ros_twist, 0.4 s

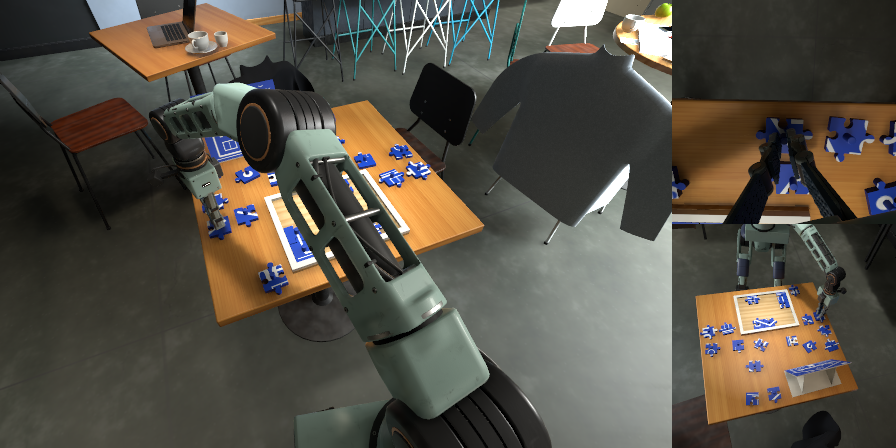R 595 336 35, 0 0 -100, 87 50 0, 11. Base. Camera -3 123 663, 65 -10 -76, -16 -99 0

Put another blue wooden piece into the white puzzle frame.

twist: {linear: {x: 0.001, y: 0.001, z: 0.019}, angular: {x: 0.00, y: 0.00, z: 0.00}}
gripper: {position: 0.000}
cmd_vel: {linear: {x: 0.000, y: 0.000}, angular: {z: 0.000}}
